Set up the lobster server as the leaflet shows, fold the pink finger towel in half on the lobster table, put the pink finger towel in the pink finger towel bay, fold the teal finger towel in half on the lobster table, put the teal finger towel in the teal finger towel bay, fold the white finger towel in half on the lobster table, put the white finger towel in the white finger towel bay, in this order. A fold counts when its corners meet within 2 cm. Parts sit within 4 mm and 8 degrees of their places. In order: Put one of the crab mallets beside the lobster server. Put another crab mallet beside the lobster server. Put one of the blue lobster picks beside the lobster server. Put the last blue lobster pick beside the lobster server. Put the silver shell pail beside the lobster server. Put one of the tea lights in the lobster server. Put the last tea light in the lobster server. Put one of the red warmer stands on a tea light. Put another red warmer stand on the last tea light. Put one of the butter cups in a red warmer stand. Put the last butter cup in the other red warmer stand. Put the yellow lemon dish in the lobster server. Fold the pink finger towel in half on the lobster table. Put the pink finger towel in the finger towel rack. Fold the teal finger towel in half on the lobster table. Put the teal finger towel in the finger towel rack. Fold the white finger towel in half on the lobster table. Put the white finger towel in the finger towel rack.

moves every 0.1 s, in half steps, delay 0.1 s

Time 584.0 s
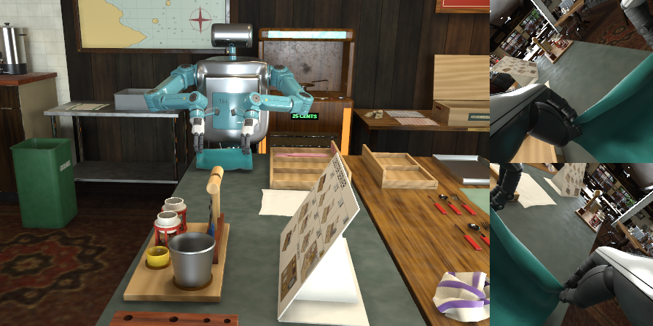C517 R453627717501600500500500400000t515537625i520550625m503548625e395585787 L502627714500600500510500599000t516459623i522445625m504445625e567586778

hold
R500502494 L500502494498500500500
R499504488 L499504488
R499506482498500500500 L499508482498500500500
R499508478496500500500 L499508478498500500500
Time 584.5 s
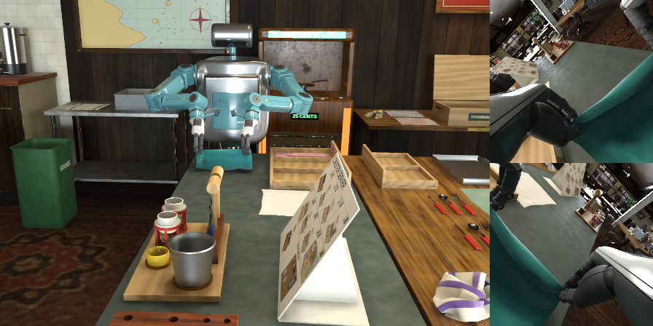C517 R453628715500600500500500400000t515537625i520550625m503548625e396585786 L502628712500600499510501599000t516459623i522445625m504445625e566586778

R499510476496500500500 L499508476496500500500
R499508474496502500500 L499506474
R499508474496502500500 L499508474496500500500
R497508474496500500500 L501506474496500500500
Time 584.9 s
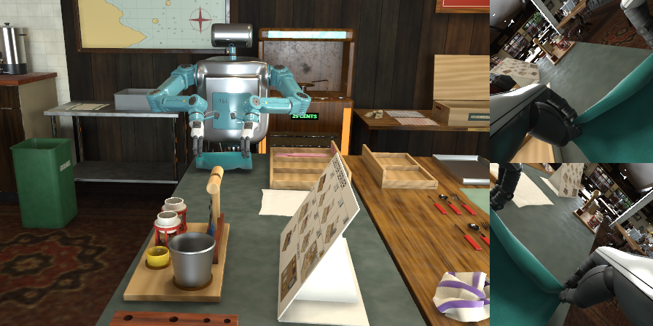C517 R453630710500600497499497400000t515537625i520550625m503548625e399585785 L502630706500600497510503599000t516459623i521445625m504445625e563587777

R497506474496500500500 L499506476496500500500
R499506474494500500500 L499506476494500502500
R499504474494500500500 L499506474494500502500
R499506476494500500500 L499504474494500500500
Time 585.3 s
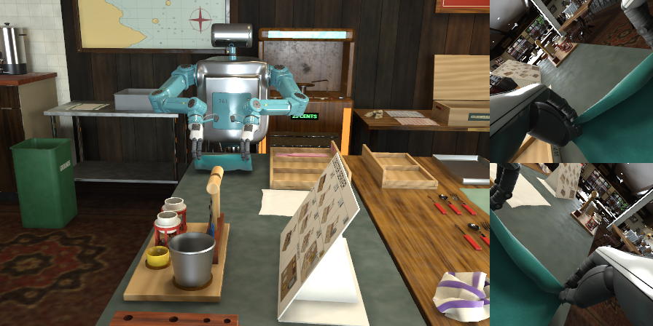C517 R453631704500600494499494400000t515537625i520550625m503548625e402586784 L501631701499600493510507599000t516459623i522445625m504445625e560587777

R499504474 L499504474
R499506474496500500500 L499506474494500500500
R499504474494500500500 L499504474494500500500
R499504476494500500500 L499504476494500500500
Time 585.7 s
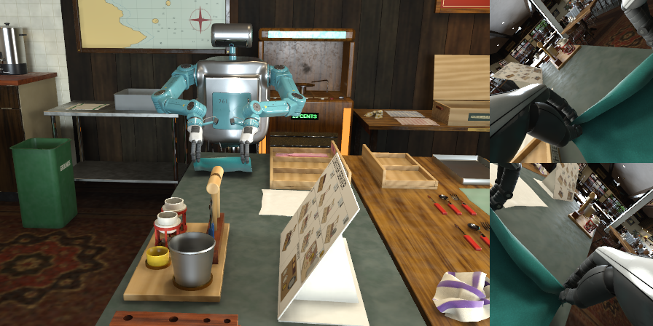C517 R452632698500600491499491400000t515537625i520550625m503548625e405586783 L501632695499599490510510599000t516459623i522445625m504445625e557587776

R499504480 L499502480
R499502484496500500500 L499502484
L502502492498500500500
L500500498
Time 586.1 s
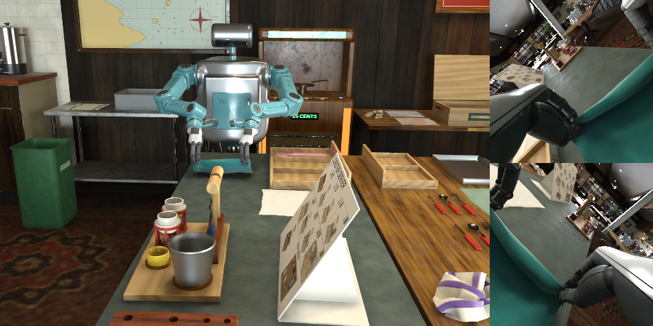C517 R452633695500599488499488401000t515537625i520550625m503548625e407586783 L501633692499599488510512599000t516459623i522445625m504445625e554587775

hold
L500500500
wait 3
R500502504502500500500 L500502506502500500500
R499506510504500500500 L501506512504500500500
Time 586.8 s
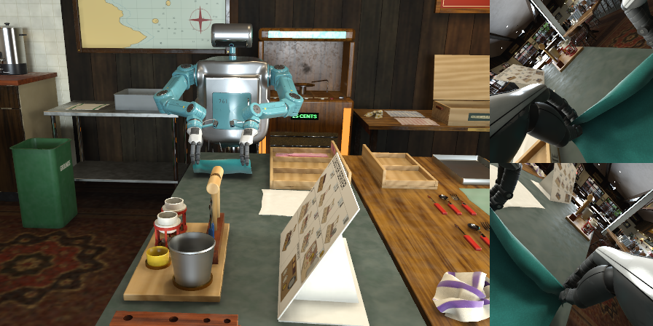C517 R452633695500599488499488401000t515537625i520550625m503548625e407586783 L501633692499599488510512599000t516459623i522445625m504445625e555587776

R499510518506500500500 L501510518506500500500
R499512524508500500500 L499512524508500500500
R499512528508500500500 L499512528508500500500
R499510528508500500500 L501512528508500500500
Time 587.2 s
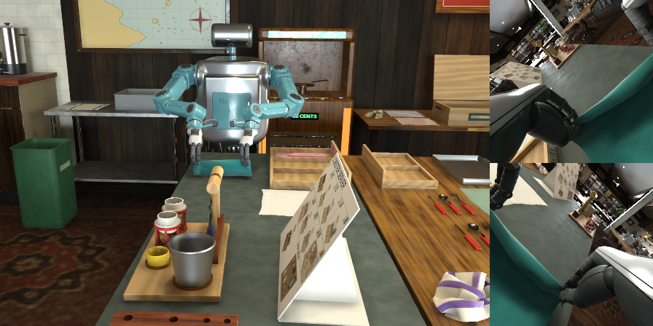C517 R452635699500600493499493400000t515537625i520550625m503548625e405587784 L501635696499600492510508599000t516459623i521445625m504445625e556588776

R501506528508500500500e484498503 L501508528508500500500
R503506528508500500500e486496503 L502506530508500500500e514498501
R501504528508498500500 L502504530508500500500
R501504528510500499500 L502502530508500500500
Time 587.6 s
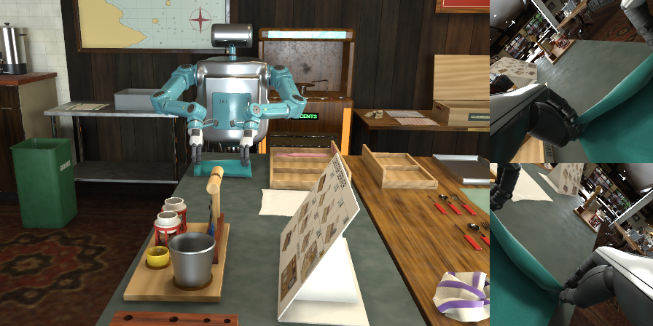C517 R453637706500600498500498400000t515537625i520550625m503548625e402587785 L501637703499600498510502599000t516459623i521445625m504445625e560589777

R501504528510500499500 L502506530508500498500
R501504528508500500500 L502506530508500498500
R501506528508500500500 L502506530510500499500
R501508528508500500500 L501506528508500500500
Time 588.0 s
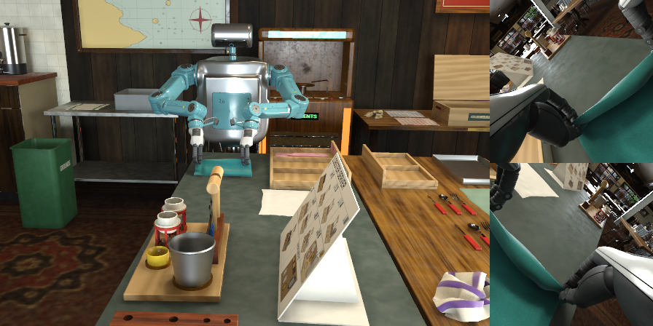C517 R453637712501600504500504400000t515537625i520550625m503548625e400588786 L502638709501600503510497599000t516459623i521445625m504445625e562590778

R501510528508500502500 L501508528508500500500
R502510530508500502500 L501510528508500500500
R502510530508500500500 L501510528508500500500
R501510528508500500500 L501510528508500500500
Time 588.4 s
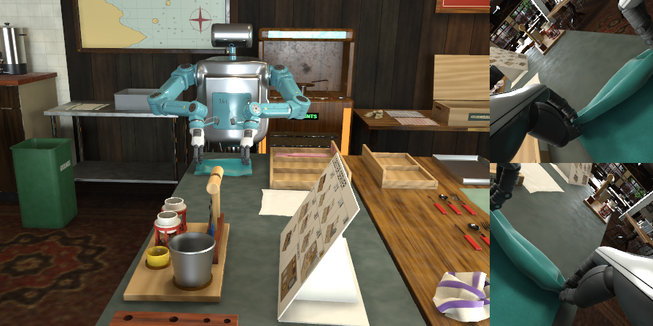C517 R453639718500600510500510400000t515537625i520550625m503548625e398589787 L502639716501600509510491599000t516459623i521445625m504445625e564591779

R501512526510500499500 L501512526510500497500
R501516522510500499500 L501514522510500497500
R500522508508500500500 L499520512508500500500
R500524492508500500500 L498524498508500500500
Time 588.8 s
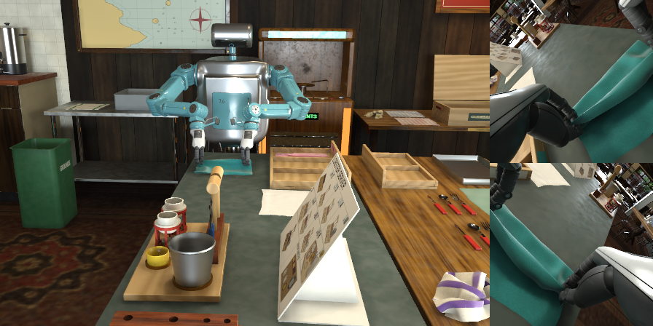C517 R453642724501599516500516401000t515537625i520550625m503548625e398591788 L502642721502599515510485598000t516459623i521445625m504445625e564592780

R499522482506500500500 L499524484506500500500
R499516476504500500500 L499518476504500500500
R499510476 L499512476504500500500
R499506478502500500500 L499508478
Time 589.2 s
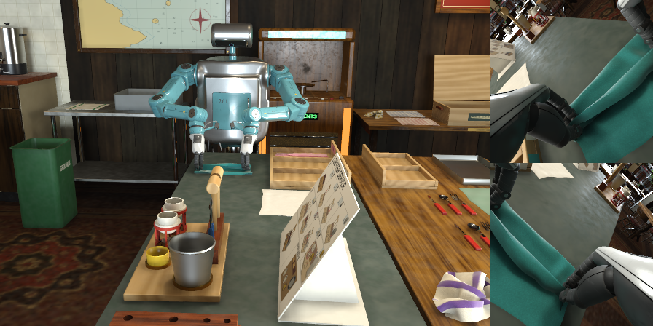C517 R453646720501598520500520402000t515537625i520550625m503548625e402591786 L502646718502598519510481598000t516459623i521445625m504445625e560593779

R499502482 L499504482
R499500488 L501500488500500500500
L500500494
R500502498
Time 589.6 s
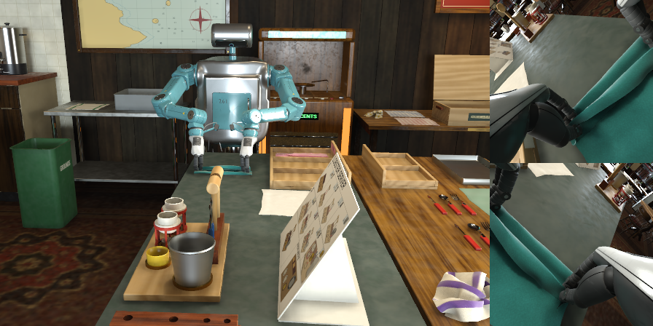C517 R453647717501598521500521402000t515537625i520550625m503548625e404590785 L502647715502598521510479597000t516459623i521445625m504445625e557592778

hold
hold
hold
hold
R499500490492500500500 L497500490492500500500
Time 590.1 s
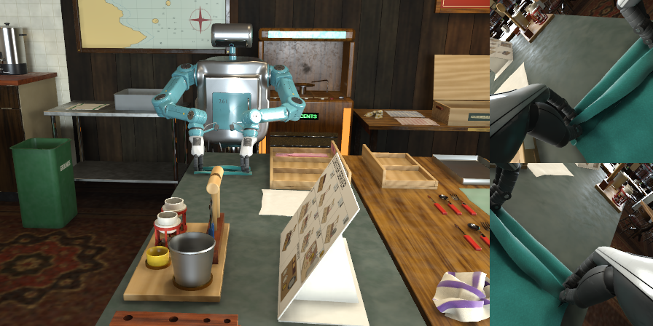C517 R453647717501598521500521402000t515537625i520550625m503548625e404591785 L502647714502598520510480597000t516459623i521445625m504445625e557592778

R501498482484500501500t501512496i501495498m501502499 L495498480484500501500t500497499i499502499m500498500
R499498484480500501500t501496499i502511501m500513501e484502505 L497496478480500501500t499510501i500491501m500489501
R499496490478500499500t500485499i501515500m500526502e478504507 L499496482478502503500t499518502i500483501m500485501e516502503
R500496494476500499500t500482499i500520500m501521500 L499496486476500503500t500519501i500483500m500486500
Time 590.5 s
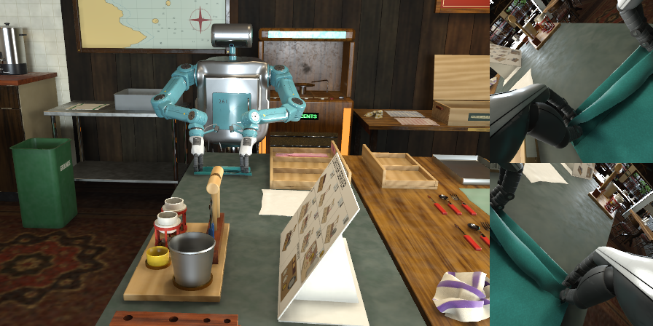C517 R453647713500600508500508400010t515534624i521558626m503561626e402591786 L501647710501600507511493599016t515467624i521437625m504436626e559593779

R500496498476500501500t500487500i500515499m501512499 L499494488476500503500t500512501i500490500
R500496498476500501500i500508499 L500496492476500503500t500505500
R500498498478500499500 L500496492476500503500
R500500498480500499500 L500498492480500501500
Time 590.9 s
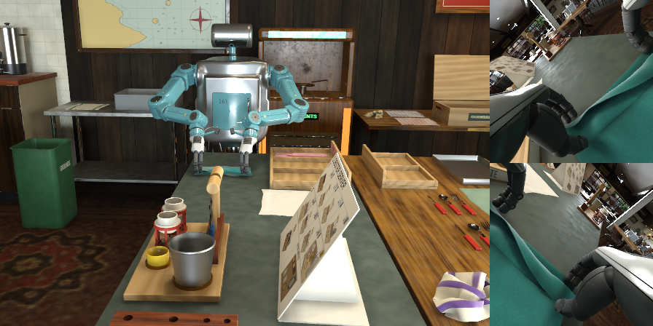C517 R453646712500600490500490400036t515521624i521572625m504572626e398594789 L501646707499599489510511599036t515479624i521427625m504428625e563595781

R498500498484500501500 L500500494486500501500
R500500498490500501500 L500502496490500501500
R500500498494500500500 L502502498494500500500
hold
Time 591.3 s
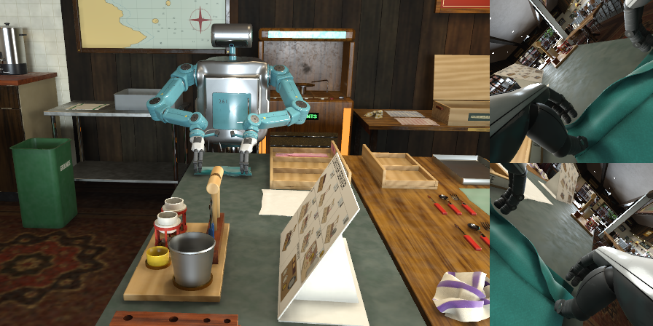C517 R453646711500598482500482402036t515521624i521573625m504572626e397596791 L501646706498598481510519598036t515479624i521427625m504428625e564597782

R498502500
hold
hold
hold
R500496500512500499500 L502498496512500499500
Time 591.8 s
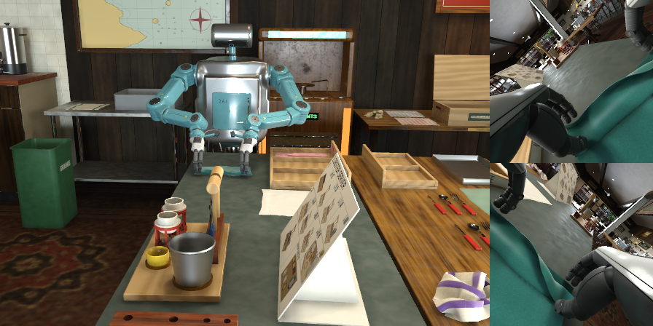C517 R453646711500598481500481402036t515521624i521573625m504572626e396596791 L501646706498598481510519598036t515479624i521427625m504428625e564597782

R498492500526500499500 L502494494526500499500
R500488504532500500500 L500492496532500496500
R500490508532500500500 L498496504532500496500
R499492512528500501500 L501498510528500497500
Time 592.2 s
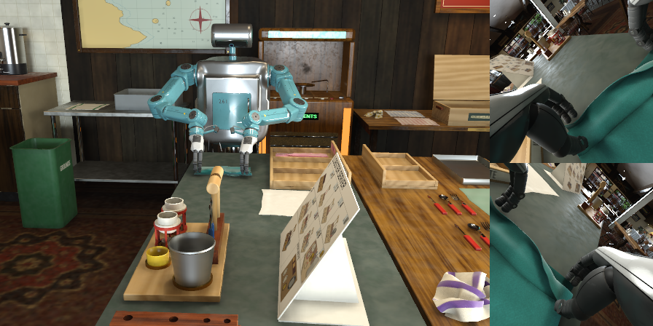C517 R453644713500600502499502400036t515521624i521573625m504572626e400592787 L501645706500600502510498599037t515479624i521427625m504428625e559592778

R497496516522500499500e505482490 L501498512522500497500
R497500518514498499500 L501500514514500499500
R497504518508500500500 L501500516506500500500
R501506514 L501504514
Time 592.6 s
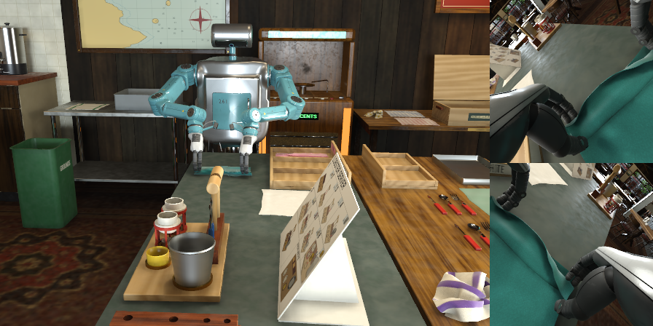C517 R452644717501599514500514401036t515521624i521573625m504572625e400589786 L501645710501599513511487599037t515479624i521427625m504428625e557591777

R503508510 L501506510
R500512504 L500508506
R500512502 L502508504502500500500
Lm500499501
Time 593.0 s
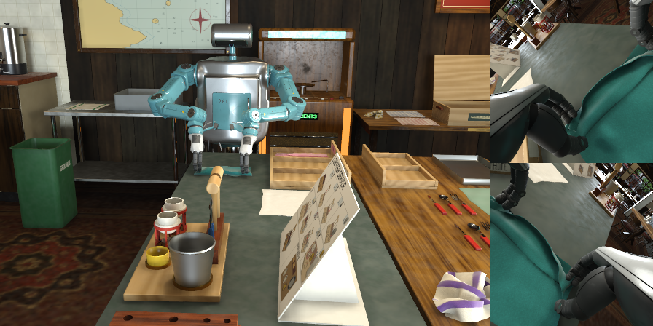C517 R452646718501599514500514401036t515521624i521573625m504572625e399591787 L501645711501599513511487599036t515479624i521427625m504429624e558592778

L502506500
Ri500500501
Lm500496502
hold
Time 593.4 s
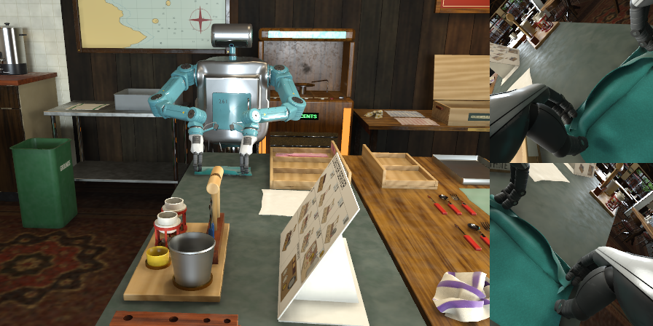C517 R452646718501599514500514401036t515521624i521573626m504572625e399591787 L501646711501599514511486599036t515479624i521428625m504430625e558592778

Ri500499500 Lm500495501
hold
hold
R502500500
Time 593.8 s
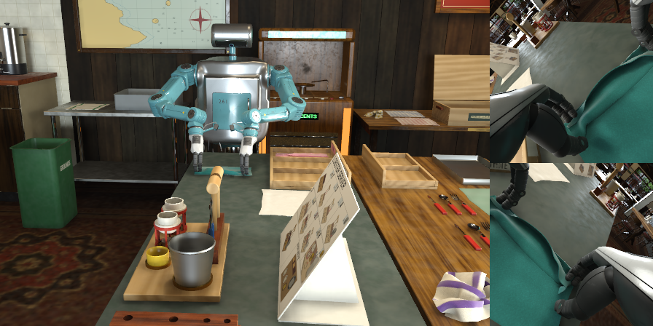C517 R452646718501599514500514401036t515521624i521572626m504572625e400591787 L501646711501599514510486598038t515479624i521428625m504426626e558592778

Lm499500500
Lm500502500
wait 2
Ri500501499
hold
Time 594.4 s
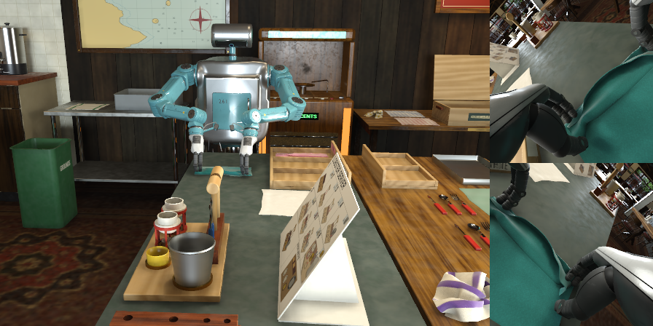C517 R453646718501599514500514401036t515521624i521572625m504572625e400591787 L501646711501599514510486598037t515479624i521428625m504427626e558592778

R500504500
R500506500 L500504498
R500508500502498502500i500500501 L500508498
R500510500 L500508500502500498500
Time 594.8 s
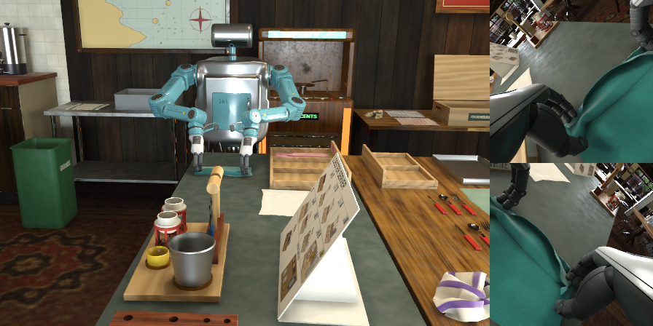C517 R452647718500599514500514401036t515521624i521572625m504572625e400591787 L501647711501599514511486598037t515479624i521428625m504427626e558592778

R500508500502500500500 L500506500
L500506500502500500500
R500506504504500500500 L502506502
R500506506 L502506508
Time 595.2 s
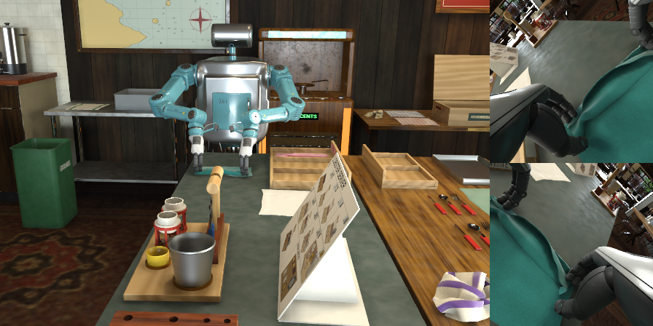C517 R453647718500599515500515401036t515521624i521572625m504572625e400591787 L501647711502599514511486598037t515479624i521427625m504427626e557592778

R501506510 L503506512504498500500i500501500
R501506516504500500500 L501506518
R501506520 L501506524m500501499
R501504522 L503504528504500498500
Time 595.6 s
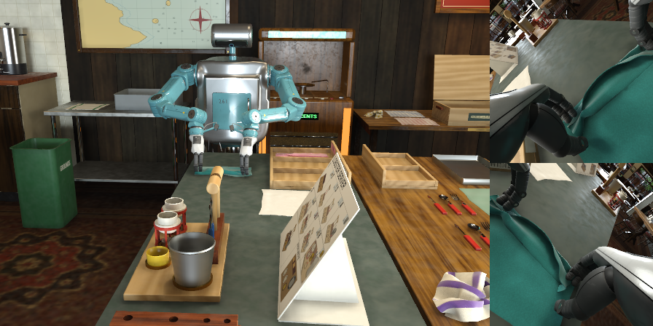C517 R453647720501599516500516401037t515521624i521574626m504573625e399591787 L501647714501599515510485598037t515479624i521426625m504428625e559593779

R501504524 L504504530i500503500
R501504524 L504504530
R501504524i501498500 L502502532
R501504526i501497500 L504502532m500499501
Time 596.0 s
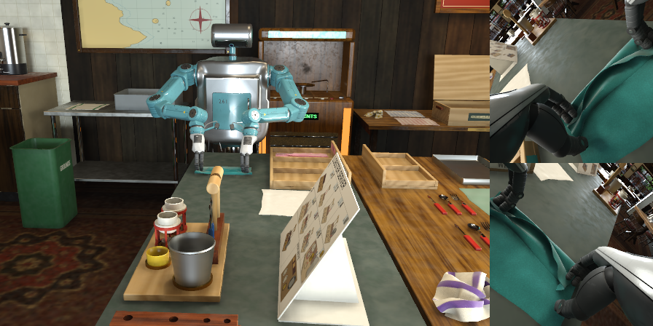C517 R453646725500599516500516401037t515521624i521574626m504573625e397592789 L502647720502599516510484598036t515479624i521428625m504428625e563594780

R501502526 L502502530
R501502524i500497499 L502502530i499501500
R501502524 L502502530
R501502524i499499499 L504502530
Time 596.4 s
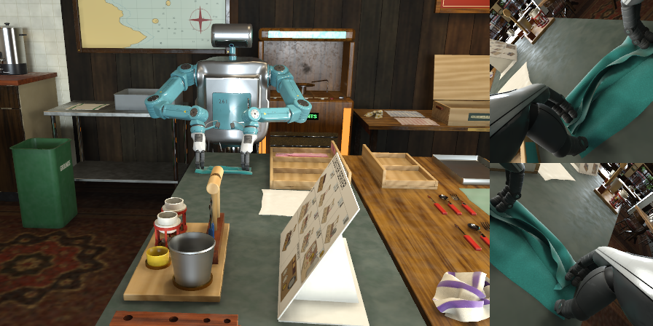C517 R454647730501599516500516401036t515521624i522571625m504573625e394593790 L502647726502599516510484598037t515479624i521428625m504427626e566596782

R501502522 L503502528
R501502520502500500500 L501500526
R501502516 L501502522i501500500
R501502512i500500501 L501502516
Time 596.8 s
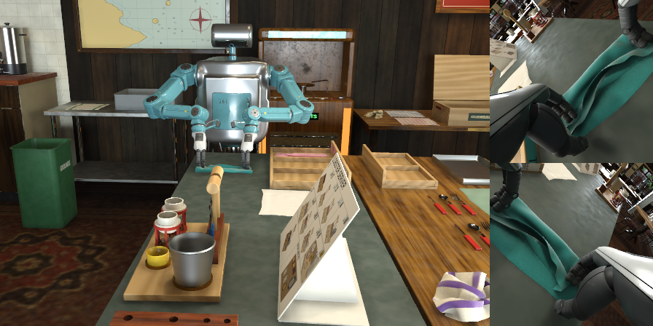C517 R454647734501599517500517401036t515521624i521571625m504573625e393594792 L503647732502599516510484598037t515479624i521428625m504427626e569597784

R500502508 L501502510
R500504504i500500501
hold
hold
R500498502 L500498500502502502500
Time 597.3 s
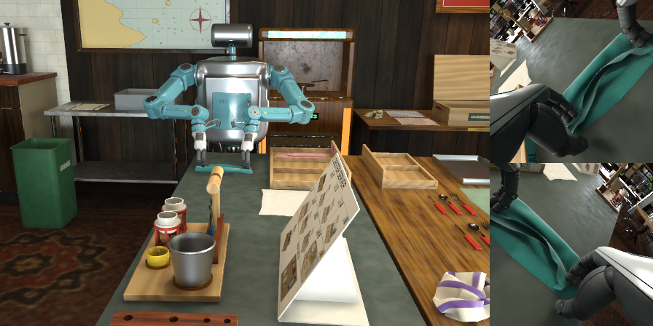C517 R454647735501599517500517401036t515521624i521572626m504573625e392594792 L503647733502599516510483598037t515479624i521427625m504427626e569597784

R500492502502502502500 L500492498
R500484498498502502500i500500499 L500482496498500500500
R502476496494500500500 L500476496492500500500
R503476490490500499500 L499476490488500503500
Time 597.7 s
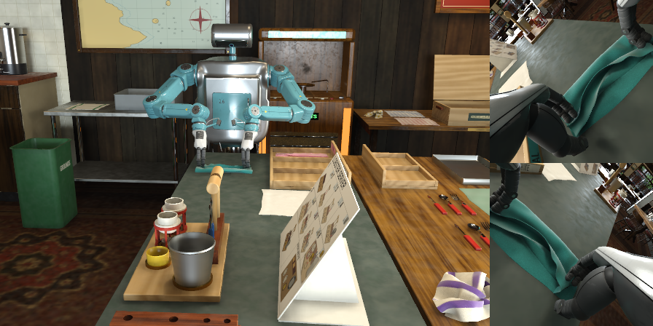C517 R454644735500599515499515401036t515521624i521572625m504573625e392593791 L503644733502599515510485598037t515479624i521428625m504427626e570596784

R503478484486500499500 L501478484488500503500
R503482480486500501500 L501482480488500501500
R503486480486500501500 L497486480486500501500
R503492484488500501500 L495492484486500501500
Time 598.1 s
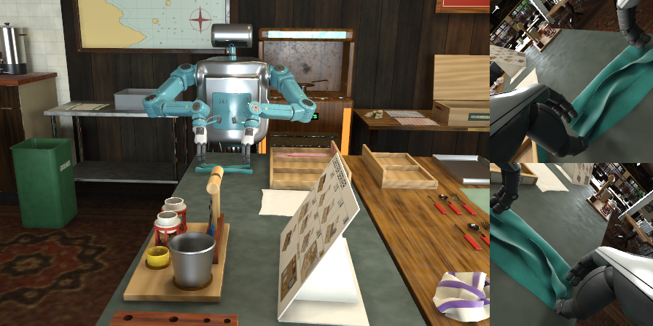C517 R455640730500600505499505400036t515521624i521572625m504573625e392592791 L503640728500600505511495599037t515479624i521428625m504427626e571595784

R503496488490500501500 L497496488490500501500
hold
L500500498498500502500
hold
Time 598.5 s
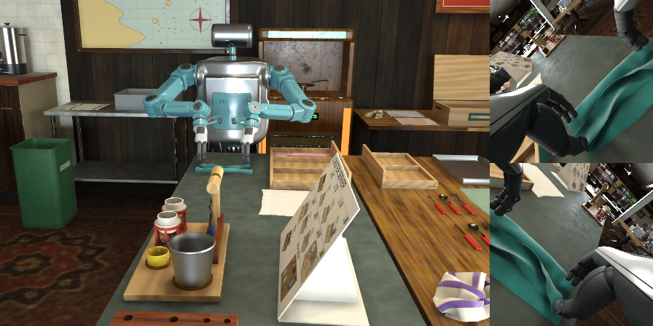C517 R455639729500600501499501400036t515521624i521572625m504573625e392593791 L502639727500600501511499599037t515479624i521428625m504427626e571596784

hold
hold
R502502496508500498500 L500502496510500499500
R506504494518498495500 L499504490520500501500
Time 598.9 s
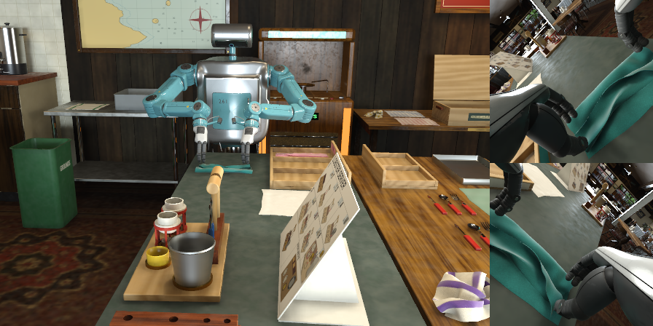C517 R455639729500600503499503400036t515521624i521572625m504573625e393592791 L502640727500600503511497599037t515479624i521428625m504427626e571596784

R509508487526500493500 L497508484526500503500
R509512485528500493500 L497514484526500503500
R509516487524500495500 L497516488524498503500
R508518492520502495500 L498518492520498503500
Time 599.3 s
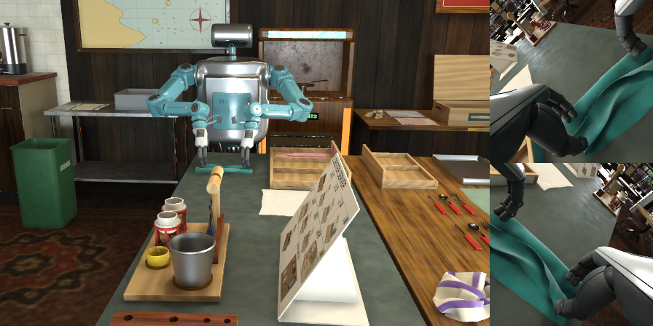C517 R457642727505598521500522402036t515521624i521572625m504573625e398591788 L502642724498598522510479597037t515479624i521428625m504427626e565594781

R508518498514502495500 L498516498514500503500
R506514504510500497500 L500514504510500501500
R503510512 L501512512
R501506516 L501508516
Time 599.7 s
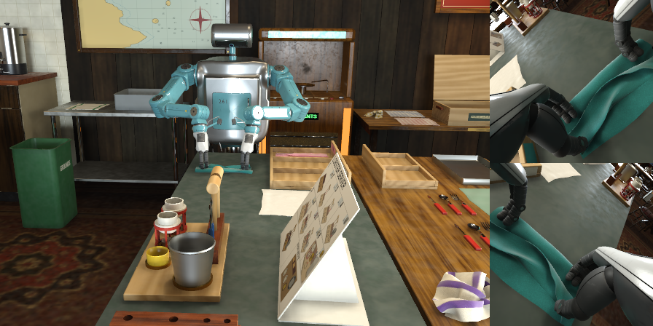C517 R459645728507595529500529404036t515521624i521572625m504573625e401592787 L501645725496595530510471595037t515479624i521428625m504427626e563594780

R499504522 L503504522
R499502524e484500507 L503500526
R501500526e484498507 L501500528
R503500528 L499500526
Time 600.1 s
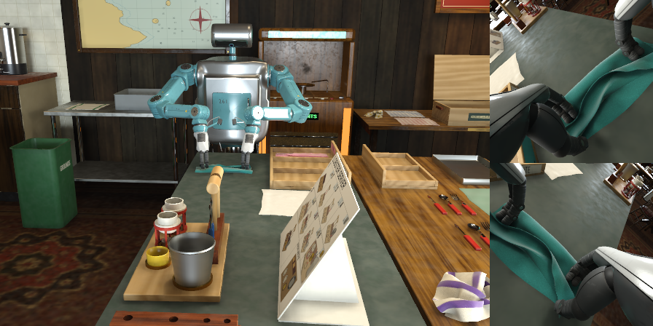C517 R459645733507595529500529404036t515521624i521572625m504573625e398592789 L502645730496596529510471595037t515479624i521428625m504427626e566596782

R502502530 L501502528
R501500528 L503500528e518500505
R501500528 L503500528
R501500528 L501500528
